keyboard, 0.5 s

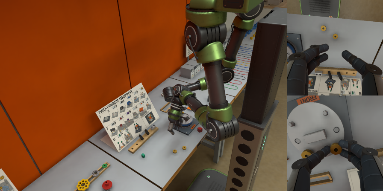R 133 1006 1198, -1 100 0, -77 -1 -64, 16, tips 0 -17 145, 12 16 146, -12 16 147. L 92 892 944, 0 100 0, -64 0 -77, 27, tips 0 23 145, 12 -21 146, -12 -22 147. Base. Camera 1883, -6 56 83, 99 10 0

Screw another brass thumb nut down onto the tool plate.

R> f1 s2 e60 x15 L> x1
